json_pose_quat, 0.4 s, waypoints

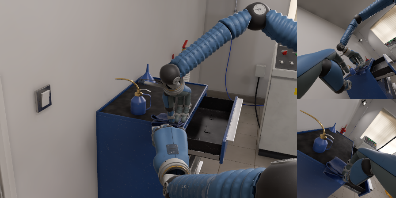R 735 -287 207, 0 -11 -99, -5 -99 11, 0, tips 27 65 198, 39 86 201, 8 75 197, -22 81 194. L 649 75 247, 33 -70 -64, -27 58 -77, 35, tips 26 -45 198, 37 -105 200, 7 -105 199, -22 -106 194. Camera 411 1042 840, 30 -88 -37, -94 -33 4
{"right": {"position": [0.735, -0.287, 0.207], "rotation": [0.053, 0.998, -0.023, -0.001], "gripper": 0.000, "thumb": [0.027, 0.065, 0.198], "index": [0.039, 0.086, 0.201], "middle": [0.008, 0.075, 0.197], "ring": [-0.022, 0.081, 0.194]}, "left": {"position": [0.649, 0.075, 0.247], "rotation": [0.092, -0.195, 0.883, -0.416], "gripper": 0.035, "thumb": [0.026, -0.045, 0.198], "index": [0.037, -0.105, 0.200], "middle": [0.007, -0.105, 0.199], "ring": [-0.022, -0.106, 0.194]}}

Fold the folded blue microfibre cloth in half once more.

{"right": {"position": [0.735, -0.293, 0.209], "rotation": [-0.066, 0.997, -0.027, 0.002], "thumb": [0.031, 0.098, 0.184], "index": [0.036, 0.064, 0.192], "middle": [0.008, 0.071, 0.194], "ring": [-0.022, 0.082, 0.194]}, "left": {"rotation": [0.092, -0.195, 0.884, -0.415], "gripper": 0.034}}
